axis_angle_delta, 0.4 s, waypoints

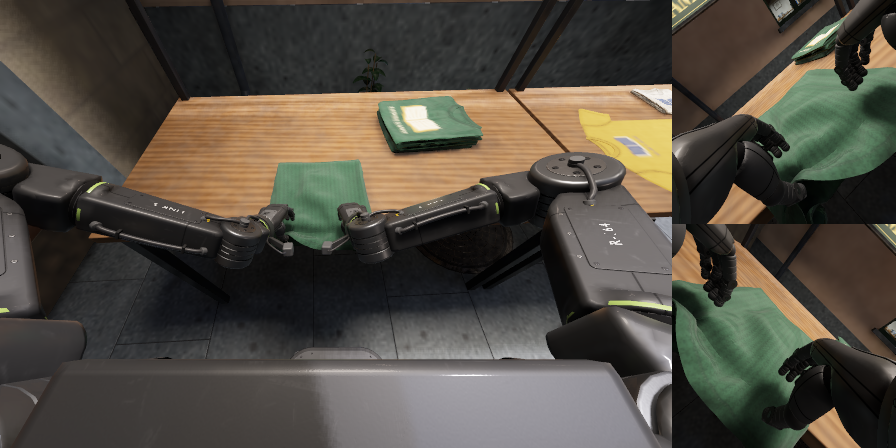R 444 -22 871, 18 6 -98, 97 18 19, 41, tips 12 13 105, 17 66 105, 3 66 105, -11 67 102, -24 70 92. L 441 125 873, 20 -12 -97, -97 13 -22, 42, tips 12 -12 105, 18 -67 106, 3 -67 105, -11 -67 102, -23 -70 92. Base. Head 0 56. Camera 125 1 1361, 56 0 -83, 0 -100 0

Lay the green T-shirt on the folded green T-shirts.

right position: -0.2 -0.6 1.0; rotation: -0.01 -0.64 0.77 3.8; gripper: 5.3; thumb: 0.0 -0.5 0.0; index: 0.0 0.5 0.0; middle: 0.0 0.5 0.0; ring: 0.0 0.5 0.0; little: 0.0 0.5 -0.1
left position: -0.4 0.4 1.0; rotation: 0.53 -0.68 0.51 4.1; gripper: 5.4; thumb: 0.0 0.5 0.0; index: 0.0 -0.5 0.0; middle: 0.0 -0.6 0.0; ring: 0.0 -0.5 0.0; little: 0.0 -0.5 0.0
base: 0.0 0.0 0.0
head: 0.1 0.0
